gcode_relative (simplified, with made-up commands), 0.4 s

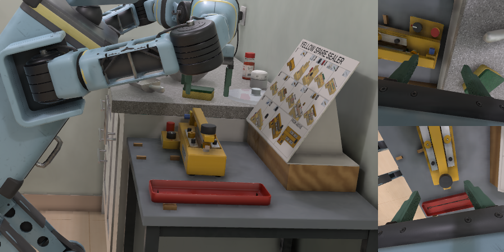R 451 -61 217, 0 -1 -100, 100 0 0, 88. L 426 210 179, 1 0 -100, 1 100 0, 86. Base. Camera 217 -1636 536, 12 96 -25, 99 -10 9

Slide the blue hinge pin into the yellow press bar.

T2 G91 G1 X-4.1 Y20.8 Z32.9 A0.2 B0.0 C0.0 S88.0
